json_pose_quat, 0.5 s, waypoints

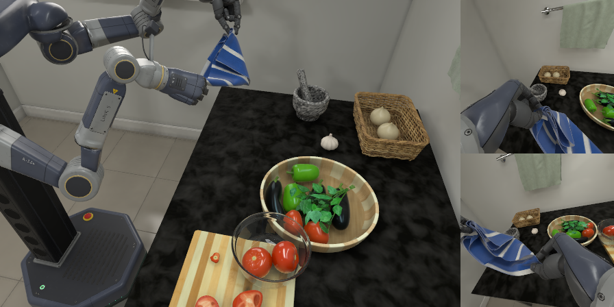R 569 117 258, 10 76 -64, 99 -17 -4, 0, tips 15 39 125, 17 51 126, 6 45 63, -10 43 56, -22 42 51. L 620 288 350, 36 -34 -87, -80 -60 -10, 0, tips 11 -39 123, 17 -53 125, 7 -45 63, -10 -43 56, -22 -41 51. Camera 806 -631 734, -15 72 -68, 98 21 1
{"right": {"position": [0.569, 0.117, 0.258], "rotation": [0.288, -0.698, -0.578, -0.309], "gripper": 0.000, "thumb": [0.015, 0.039, 0.125], "index": [0.017, 0.051, 0.126], "middle": [0.006, 0.045, 0.063], "ring": [-0.010, 0.043, 0.056], "little": [-0.022, 0.042, 0.051]}, "left": {"position": [0.620, 0.288, 0.350], "rotation": [0.069, 0.859, -0.444, 0.245], "gripper": 0.000, "thumb": [0.011, -0.039, 0.123], "index": [0.017, -0.053, 0.125], "middle": [0.007, -0.045, 0.063], "ring": [-0.010, -0.043, 0.056], "little": [-0.022, -0.041, 0.051]}}

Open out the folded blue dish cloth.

{"right": {"position": [0.577, 0.097, 0.318], "rotation": [0.153, -0.681, -0.673, -0.243], "thumb": [0.017, 0.059, 0.117], "index": [0.021, 0.033, 0.118], "little": [-0.021, 0.041, 0.051]}, "left": {"position": [0.615, 0.294, 0.333], "rotation": [0.106, 0.811, -0.517, 0.252], "thumb": [0.017, -0.054, 0.118], "index": [0.020, -0.039, 0.118], "ring": [-0.010, -0.042, 0.056], "little": [-0.021, -0.041, 0.051]}}
